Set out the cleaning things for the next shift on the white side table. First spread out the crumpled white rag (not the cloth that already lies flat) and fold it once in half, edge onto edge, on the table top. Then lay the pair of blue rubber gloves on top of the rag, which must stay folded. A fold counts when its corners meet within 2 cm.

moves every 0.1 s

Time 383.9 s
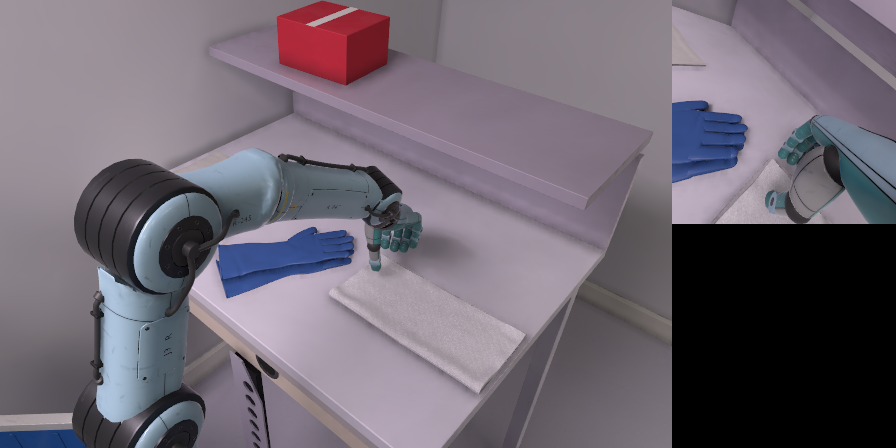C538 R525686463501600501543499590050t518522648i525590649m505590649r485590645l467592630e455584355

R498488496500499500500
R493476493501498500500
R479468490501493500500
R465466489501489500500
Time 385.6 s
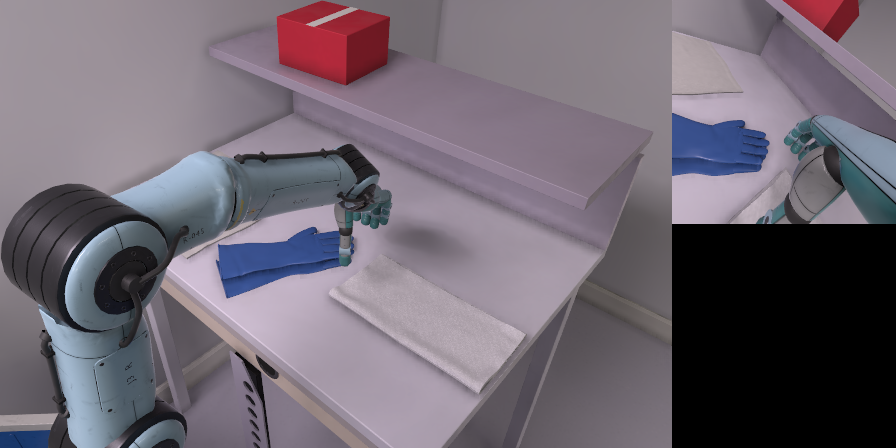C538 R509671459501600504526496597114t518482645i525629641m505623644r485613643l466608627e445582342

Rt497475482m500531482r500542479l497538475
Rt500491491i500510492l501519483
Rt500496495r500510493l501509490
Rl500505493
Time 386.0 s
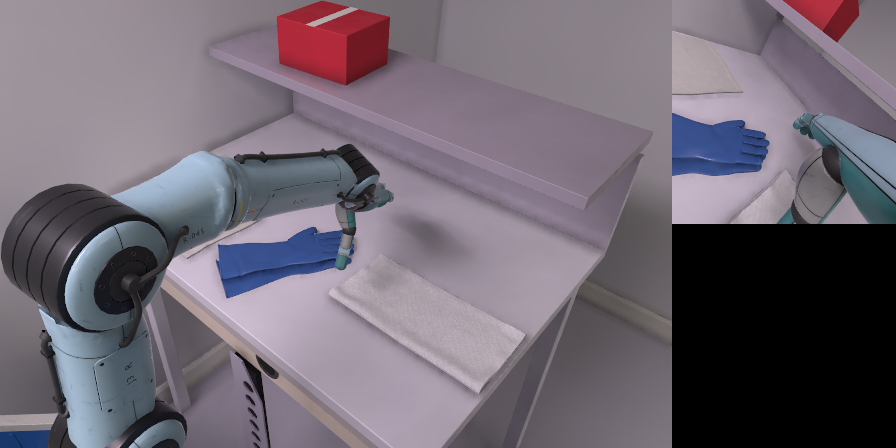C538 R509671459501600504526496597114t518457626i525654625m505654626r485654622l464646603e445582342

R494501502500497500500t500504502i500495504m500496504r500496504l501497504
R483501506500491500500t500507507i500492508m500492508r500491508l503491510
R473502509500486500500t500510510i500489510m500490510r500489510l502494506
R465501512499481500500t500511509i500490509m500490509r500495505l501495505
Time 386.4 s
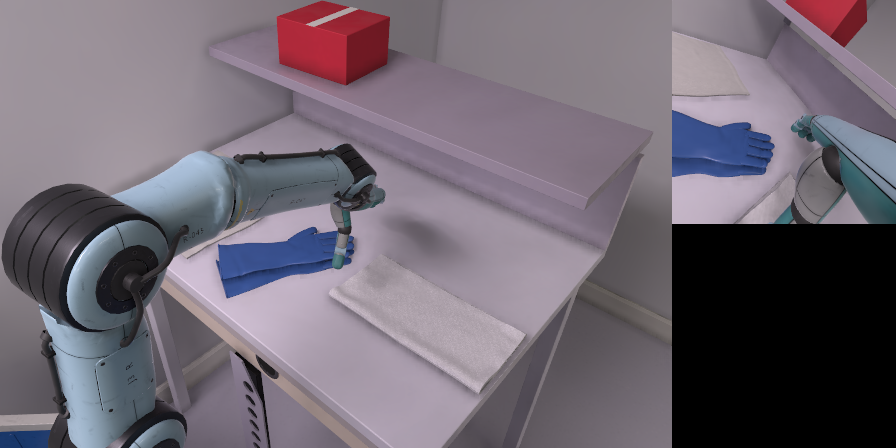C538 R505672460501600503519497598114t518464632i525647633m505647634r485647630l466639610e445582342

R462501513499480500500t500504503i500499500m500499500r500495504l500499501
R460502513499478500500t500497498i500499501m500499501r500498501
R459502513500478501500t500499499i500498502m500498502r500496503
R458503514500478501500t500501501
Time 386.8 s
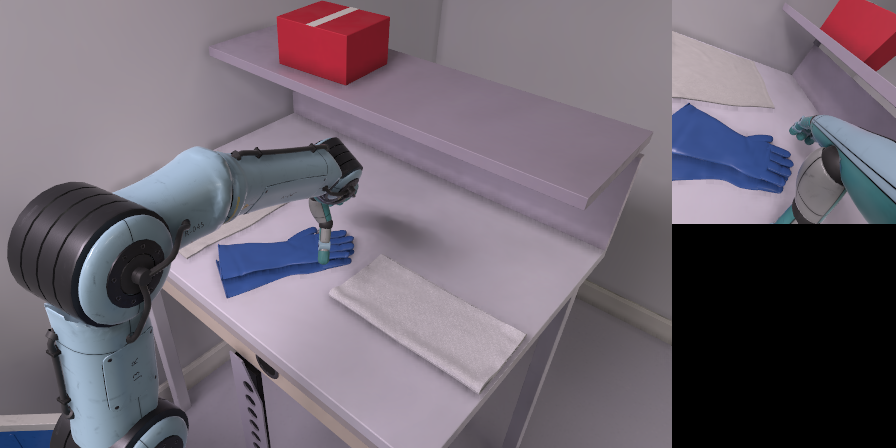C538 R493672464501600502496498600114t518466635i525643636m505643637r485642633l467638611e446582344

R456507515500479501500t500503502i500497502
R454516516500481501500t500502501e506498515
R456524514500485501500t500502500
R462530512t500499499i500499500m500499500
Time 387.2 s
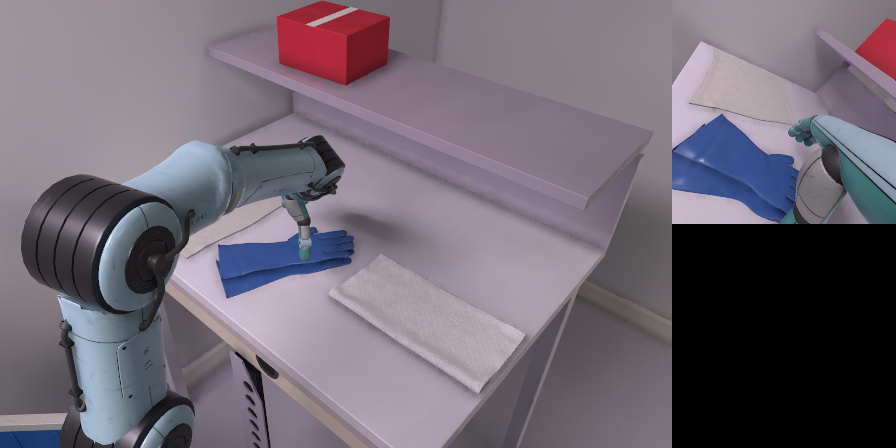C538 R479676469500600502475498597114t517470637i525640638m505641639r485641635l467638611e448582348

R473527508t501504502i500497501m500498500
Rt501501501i500501500m500499500
R493509502i500501500m500501500
R498503500500500500500t500499499m500501500
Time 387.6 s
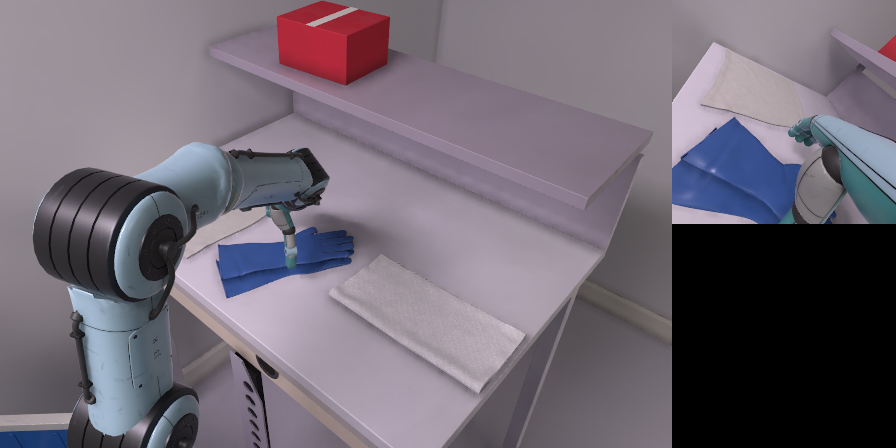C538 R473683472500600502472498596114t518472638i525640639m505640639r485641635l467638611e448582350

R499501500
hold
hold
R500508500
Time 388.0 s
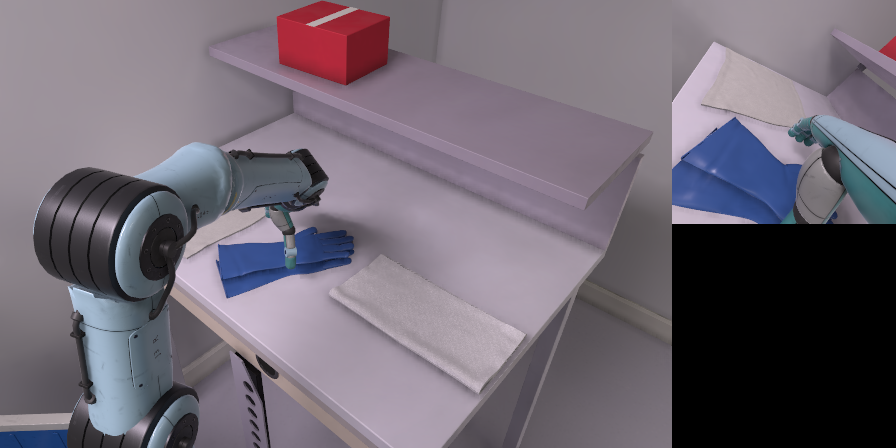C538 R473683472500600502472498596114t518472637i525640639m505640639r485641635l467638611e448582350

R500517500
R500525500
R500527500
R500526500
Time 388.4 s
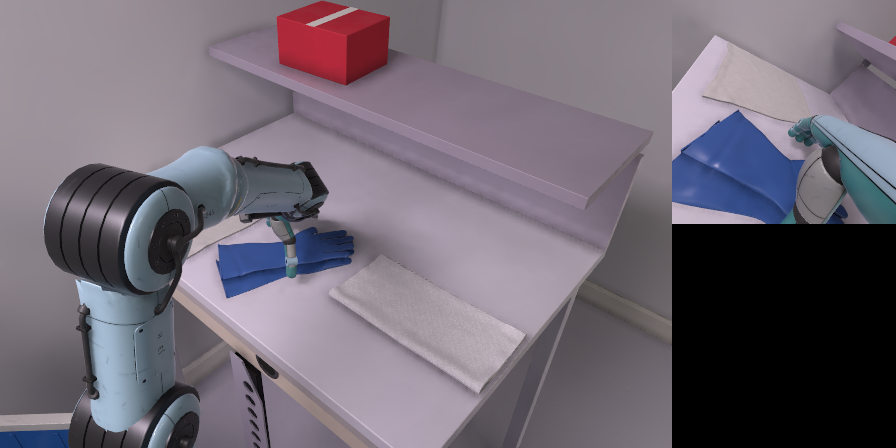C538 R473690472500600502472498596114t518472637i525640639m505640639r485641635l467638611e449583353

R500523499500499501500
R500516499
hold
R500503500500500500500
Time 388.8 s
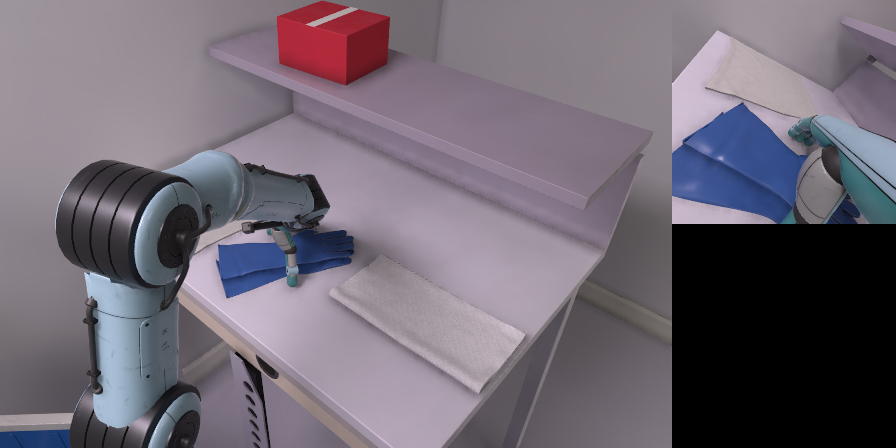C538 R473695471499600502471498596114t518472637i525640639m505640639r485641635l467638611e451584356

hold
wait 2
Rt500503503i500496503m500496503r500496503l500496504
Rt500505504i500495504m500495504r500495504l500494505
Rt500504503i500495504m500495504r500495504
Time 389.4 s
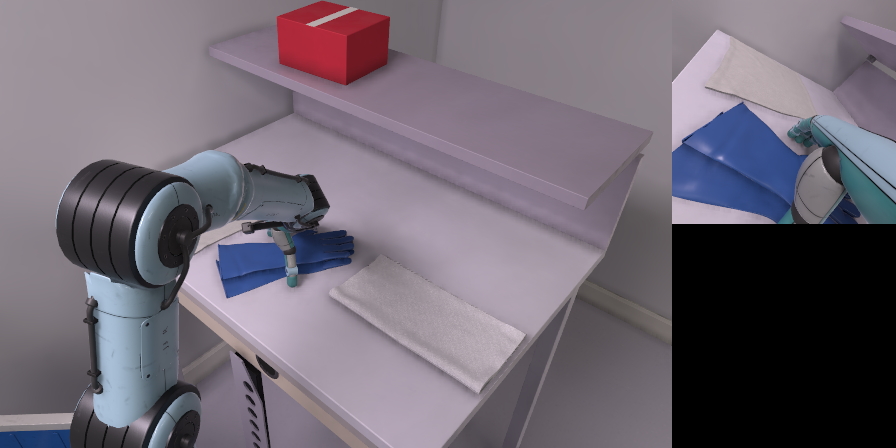C538 R473695472499600502471498596114t518474639i525637641m505637642r485638638l467634614e451584356

Ri500494504m500494504r500494504l500495504
Rt500503501i500493504m500493504r500493504l500495503
Ri500493504m500492504r500493503l500495503
Rt500503502i500493504m500492504r500494503l500496503
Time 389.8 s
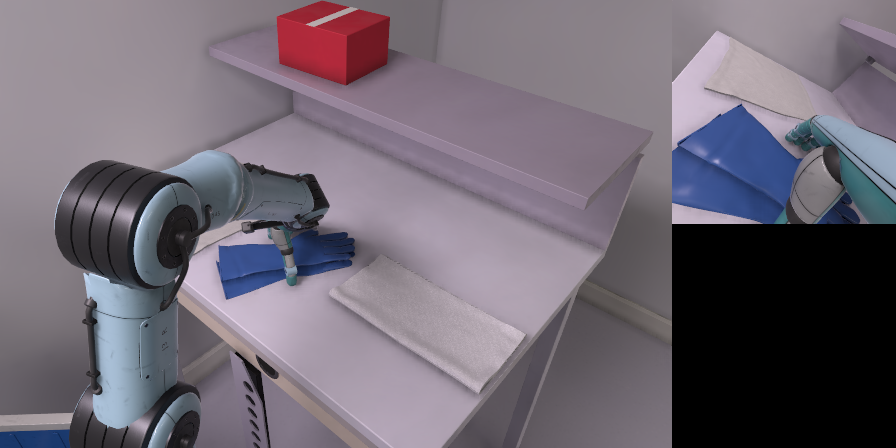C538 R473695472499600502471497596114t518477641i525630646m505634645r485630642l467627619e451584356

R500503499t500498499i500498500m500491503r500499500l500495503
R500503499m500491503
Rm500491502l500496502
R500503499l500499501
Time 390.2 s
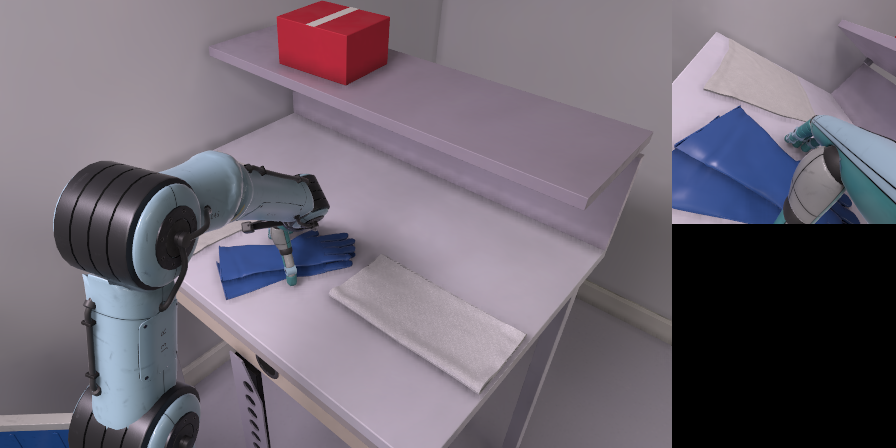C538 R473694472499600503471496596114t517474640i525627647m505629648r485629642l467622622e451584355

Rm500493501r500501500
R500503499
R500502499l500499501
hold
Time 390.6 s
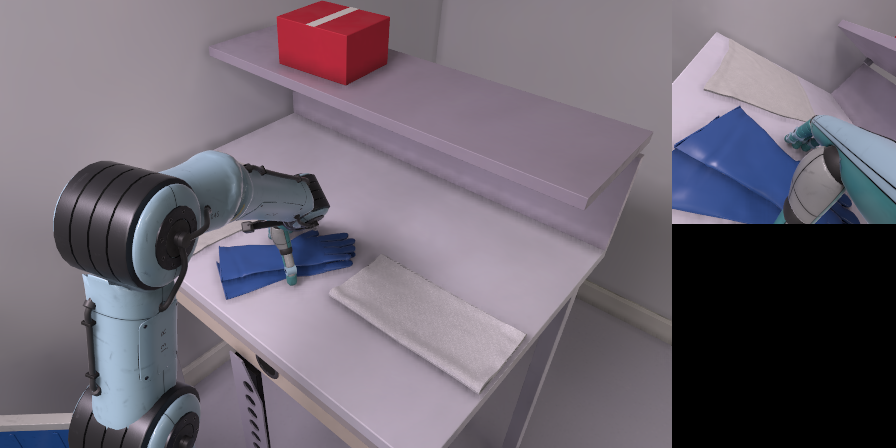C538 R473694472499600503471497596114t518474640i525627647m505626648r485630642l467621623e450584355

Rl500498501
Rl500497502
Rt500508503i500494502m500499500r500499500l500501500
Rt500517506i500489504m500496501r500497501
R500502499t501526507i500484505m500493501r500496501
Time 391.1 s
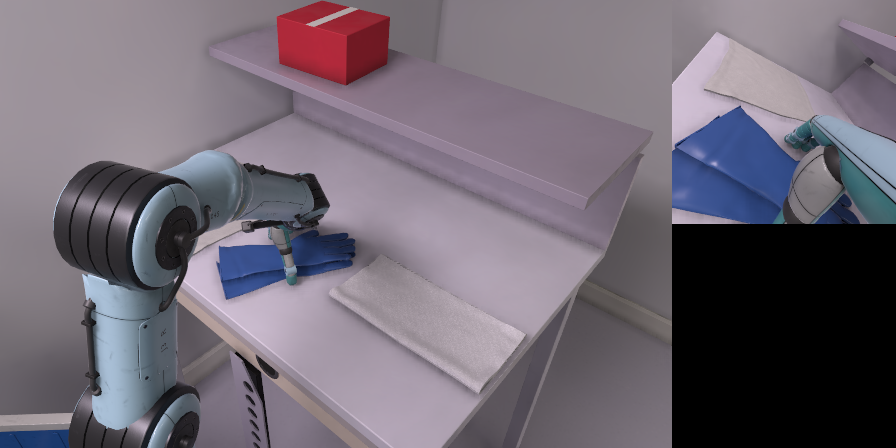C538 R473694472499600503471497596114t518477641i525627647m505627648r485629642l467619625e450584355

Rt500526506i499481505m500491501
Ri499478506r500496501
Rt497521504m500488502
Rt496521504
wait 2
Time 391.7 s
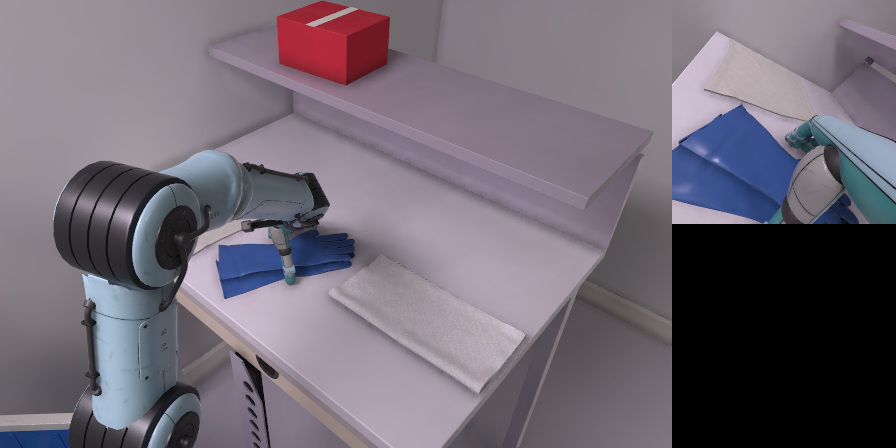C538 R473694472499600502471497596114t519480643i525629646m505628647r485629642l467618625e450583355

R501491499499501500500
R504479497499502500500t495521503i500477506r501496501
R512463493499505500500
R523453488500510500500
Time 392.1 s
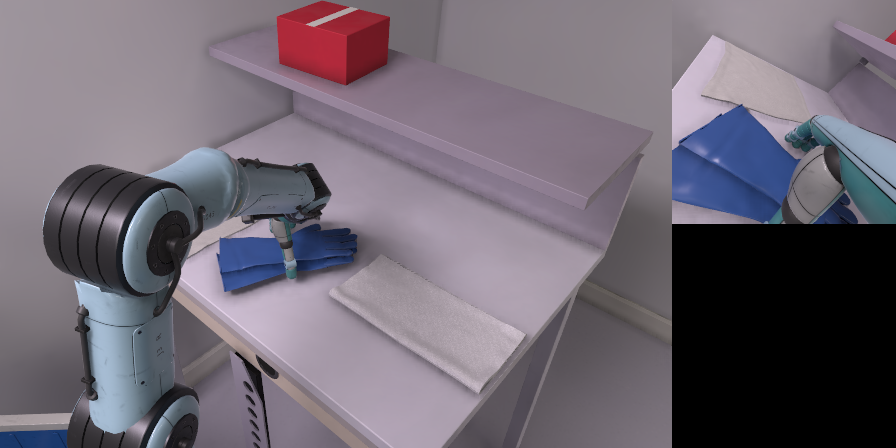C538 R474687470499600502474498597114t519481644i525629647m505628648r485630642l467618625e449583353

R535455481500515500500
R544463475500520499500t495519503i499476507m501487502r501495502
R549477472499523499500
R550488472499525499500
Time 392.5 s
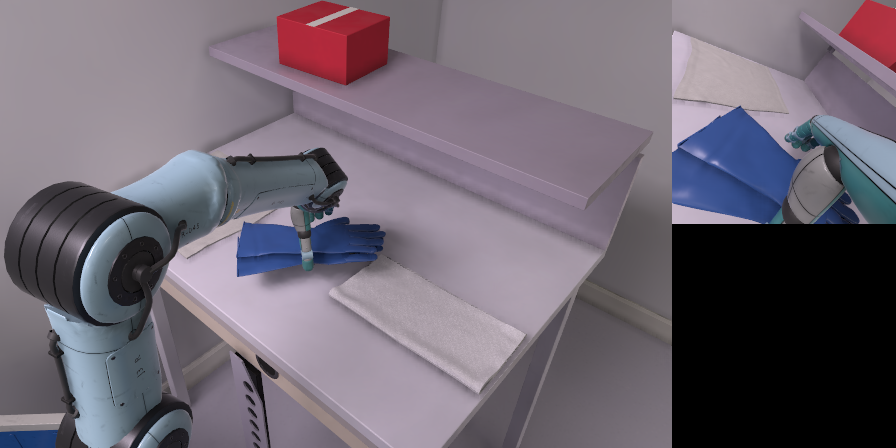C538 R488676463499600502495498600114t517480643i526629647m505628648r486630643l467618625e446582343

R550495472499526500500t497519503i499477506m500488501r500494502
R549499472500526500500
R549499472500526499500i499478506r500494502
R549500473500526499500
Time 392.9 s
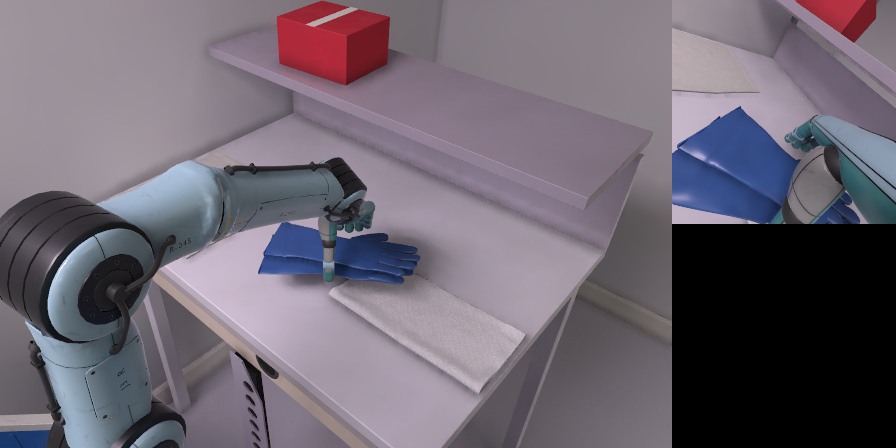C538 R503676454499600502523498597114t517479643i525628647m505627648r485629643l467618625e443582339

R550500473499526499500
R550500473499526499500
R550500472499526499500
R550501472499525499500t497518503r500493502
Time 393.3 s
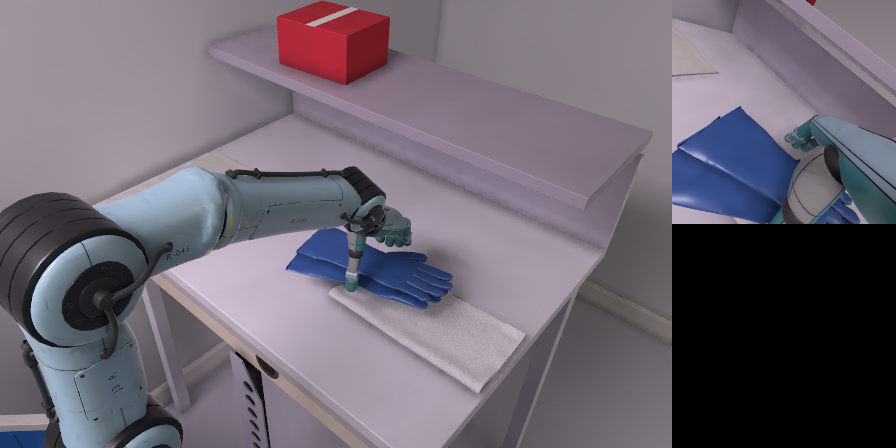C538 R519676445499600502549499587114t517479643i525628647m505627648r485629643l467619625e442582338

R551505472499524499500
R551511472499521498500
R545518475499515498500
R537524479499509499500
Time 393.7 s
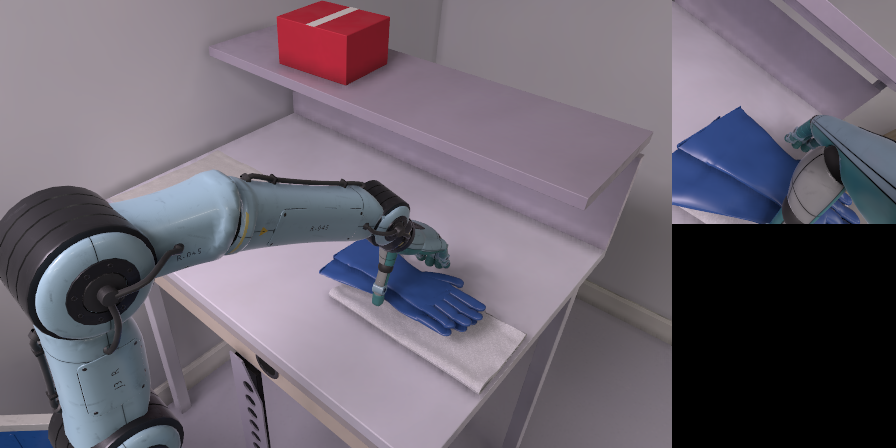C538 R534679437500600502566499575114t517479643i525628647m505627648r485629643l467619625e443582340

R524520486t498518503i499477506
hold
hold
R501502499500500499500
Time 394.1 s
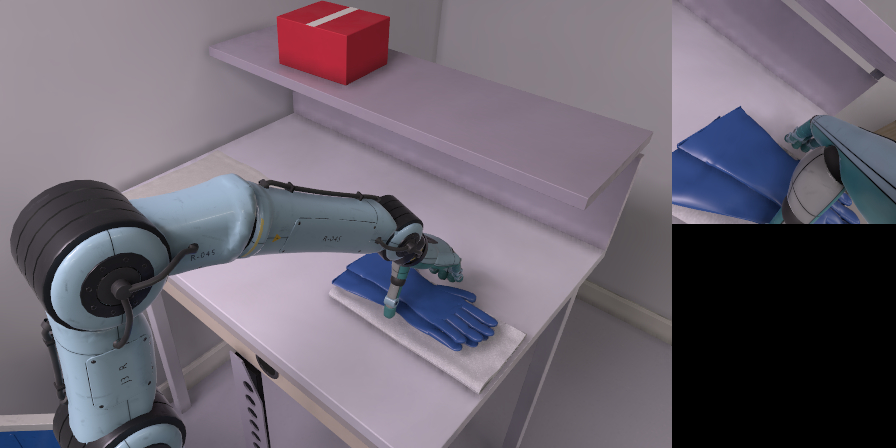C538 R538683434500600501568499573114t518479643i525628647m505627648r485628643l467619625e446582343

R500501500
R500500500500500499500
hold
hold
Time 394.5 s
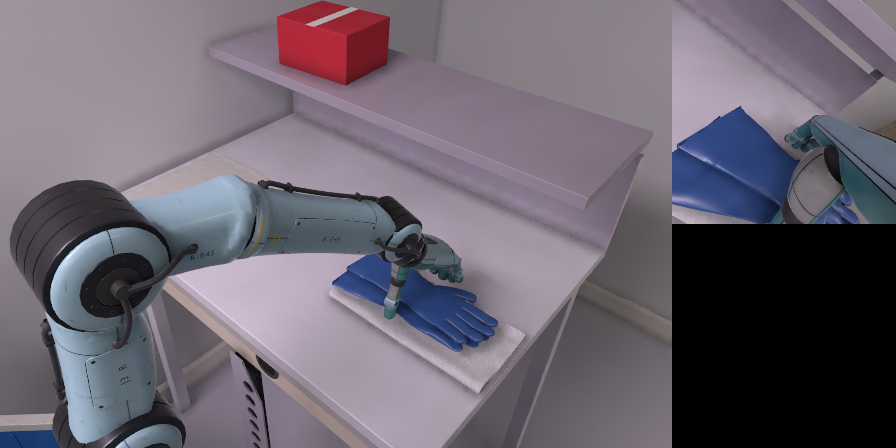C538 R538683434501600501568498573114t518479643i525628647m505627648r485628643l467619625e446582342

hold
R502507500
R505514500
R507520500
R507520500
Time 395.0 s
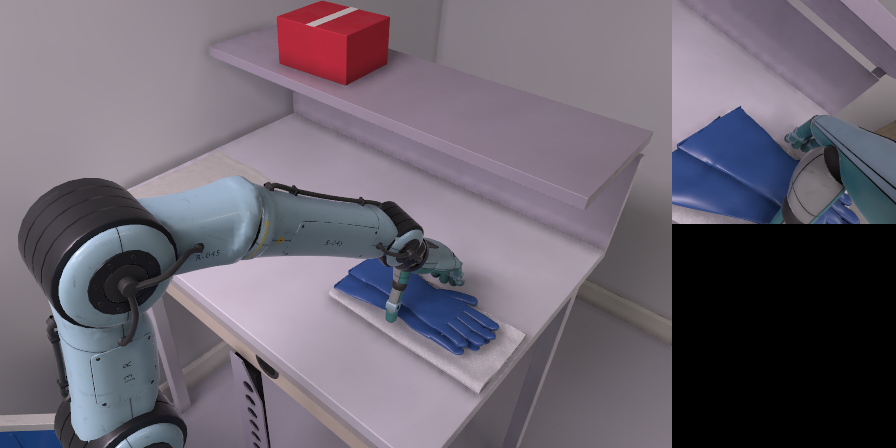C538 R539687434501600501568498573114t518479643i525628647m505627648r485628643l467619625e448582344

R505515500
R503509500
hold
Rt497518503i499476506
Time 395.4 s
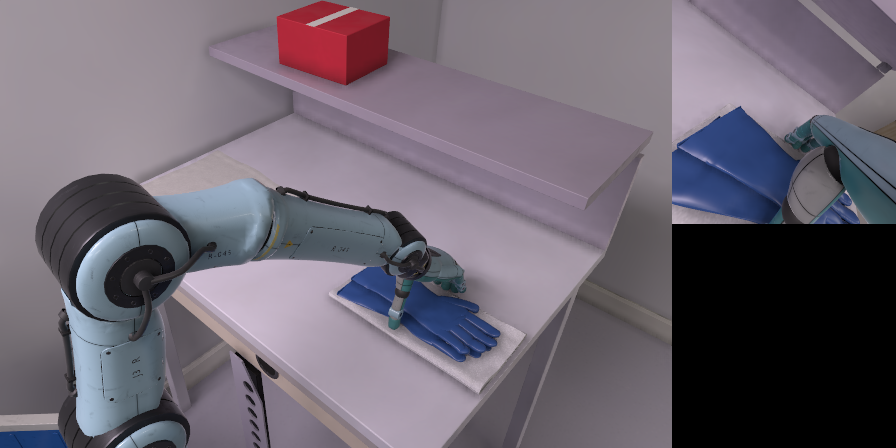C538 R541691434501600501568498573114t518479643i525628647m505627648r485628643l467619625e450582346

hold
hold
Rt498509502i500489504m500495501r500497501l500501500
Rt500501500i500501500m500501500r500501500
Rt500500499
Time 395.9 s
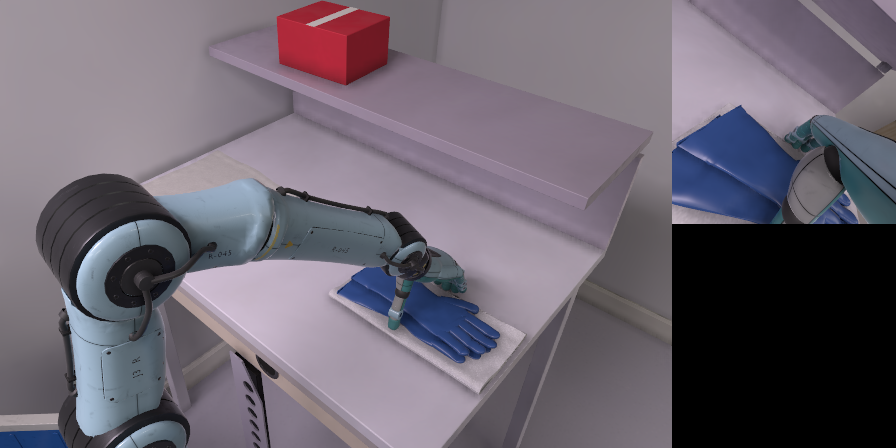C538 R541691434501600501568498573114t518477642i525629647m505628648r485629643l467619624e450582346

Rt500500499i500501499m500501499r500501499
Rt500499500i500501500r500501499l500501500
Rt500499500i500502499m500501499l500501499
Rt500496497i500505497m500505496r500505497l500504498
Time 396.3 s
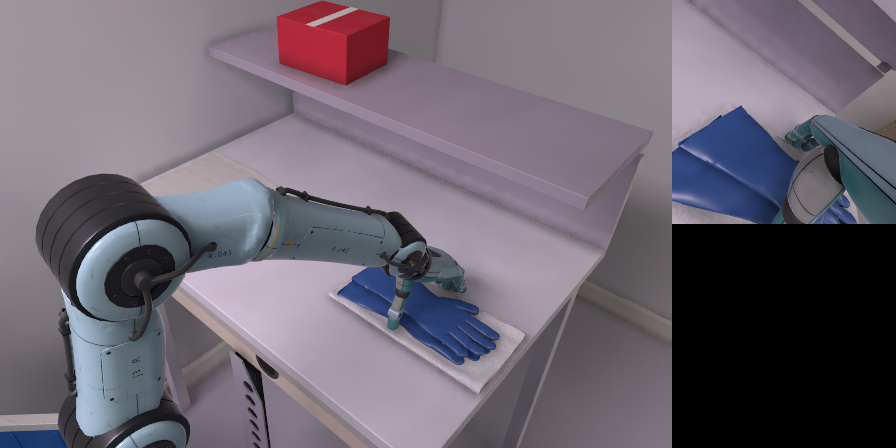C538 R541691434501600501568498573114t518475641i525631646m505629647r485630642l467618625e450582346

Rt505494495i500510493m500510493r500509494l500509495
Rt501492495i500513491m500512492r500511492l500515490
Rt498491494i500511491m500512492r500510492l499517487
Rt497495497m500508494r500508493
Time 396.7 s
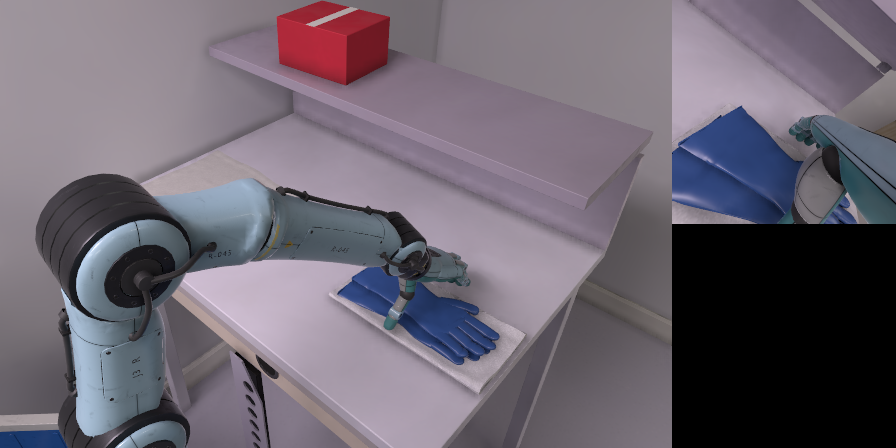C538 R541691434501600501568498573114t519465634i525644636m505643637r485643633l467634614e450582346

Rt498498498
Rt499501501l499505495
Rl499505495
hold
R500499500
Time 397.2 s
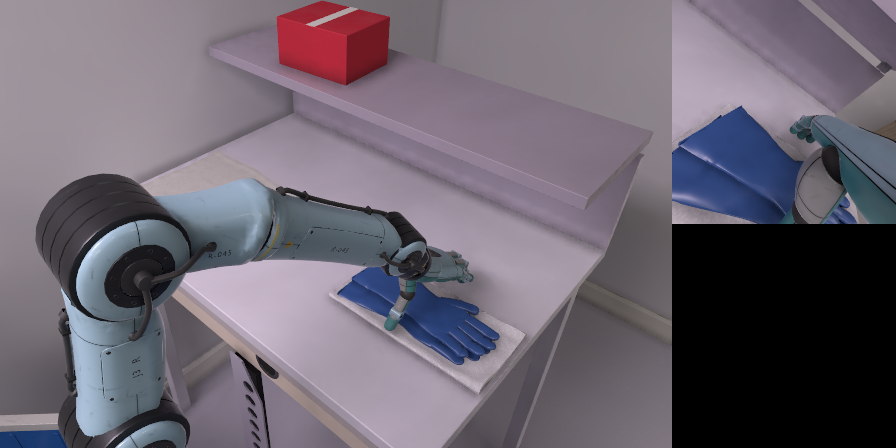C538 R541691434501600501568498573114t517465635i525645634m505646635r485647630l466640609e450582346

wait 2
R500499500
hold
R500493500
R500482500
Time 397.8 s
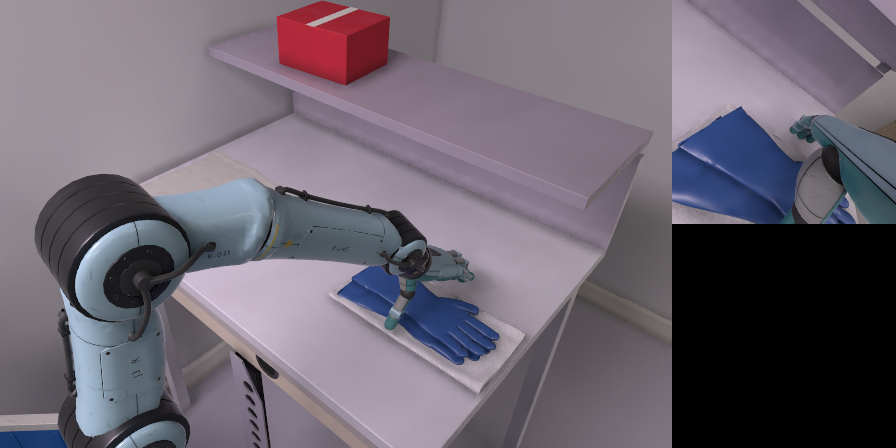C538 R541689434501600501568498573114t517465635i525645634m505646635r485647630l466640609e450582346

R499466499
R497453497
R491447491
R482447482
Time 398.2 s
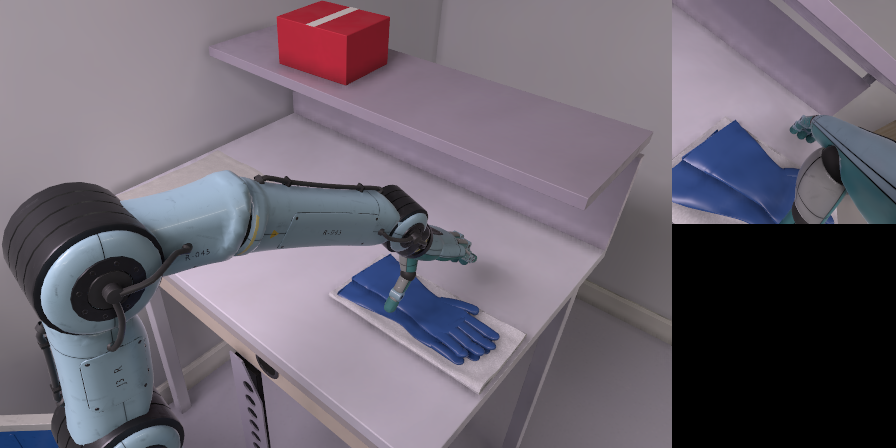C538 R539676433501600501568498573114t517465635i525645634m505646635r485647630l466640609e445582341

R474450474
R468455468
R465458465
R464460464
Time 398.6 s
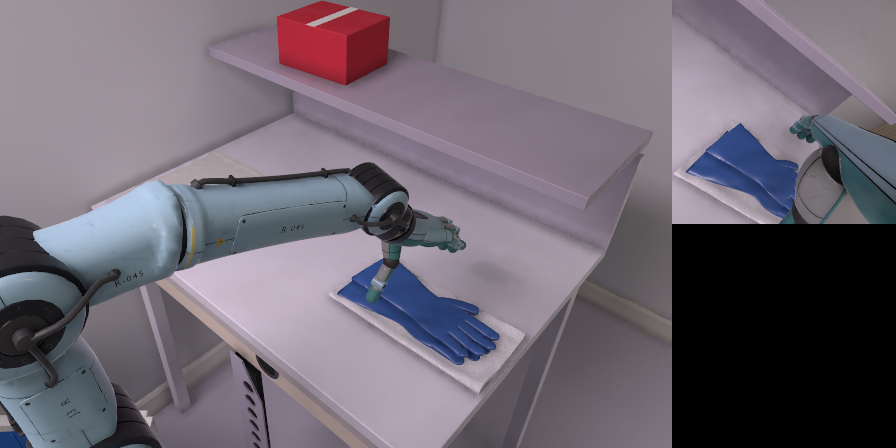C538 R530661424502600502568498573114t517465635i525645634m505646635r485647630l466640609e431583330

R465463466
R469468469
R476476477
R485485486
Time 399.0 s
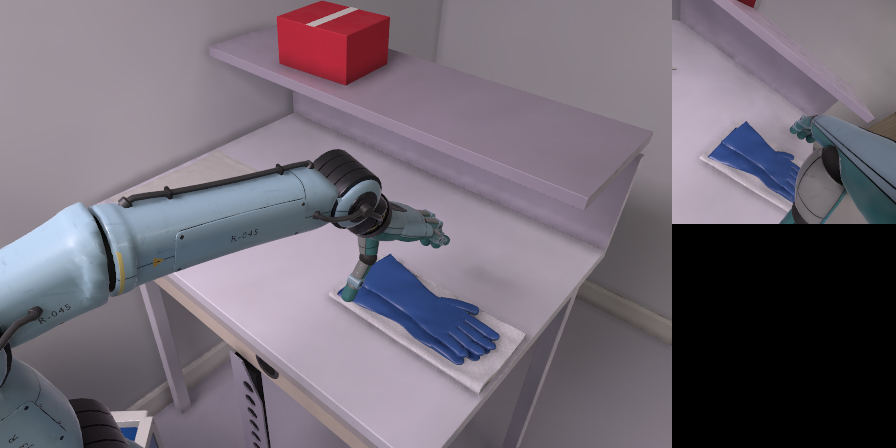C538 R520651414502600502568497573114t517465635i525645634m505646635r485647630l466640609e419586320

hold
hold
hold
hold
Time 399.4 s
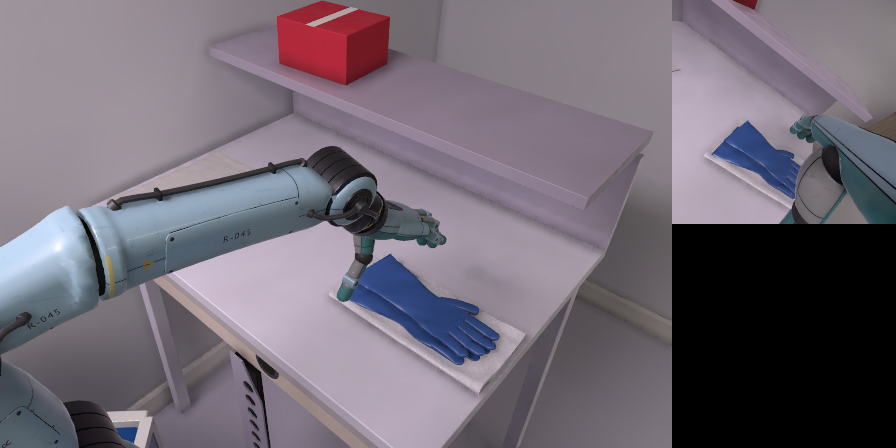C538 R519650414501600501568498573114t517465635i525645634m505646635r485647630l466640609e417587319

hold
hold
hold
hold
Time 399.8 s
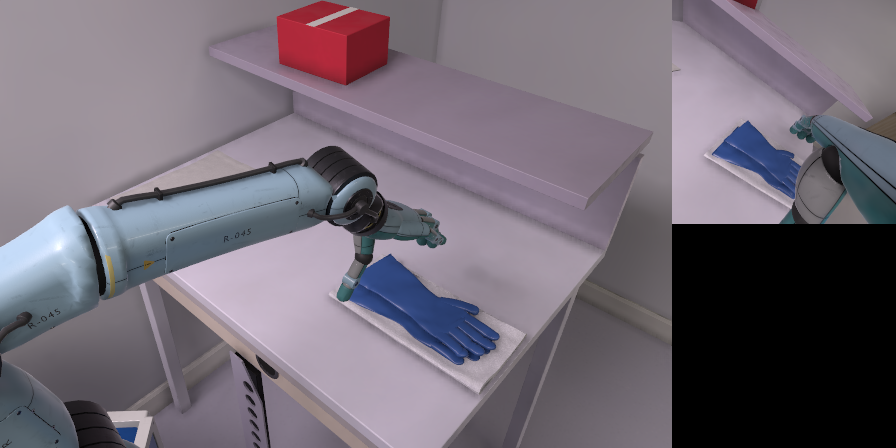C538 R519650414501600501568498573114t517465635i525645634m505646635r485647630l466640609e417587319

hold
hold
hold
hold
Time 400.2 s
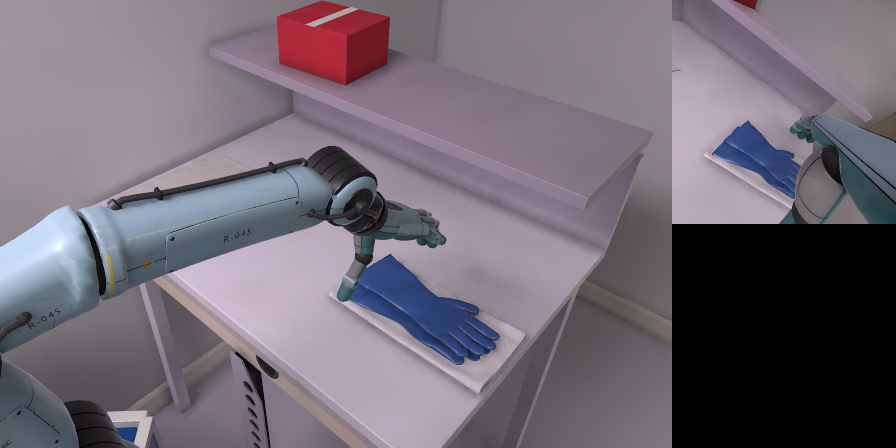C538 R519650414501600501568498573114t517465635i525645634m505646635r485647630l466640609e417587319

done
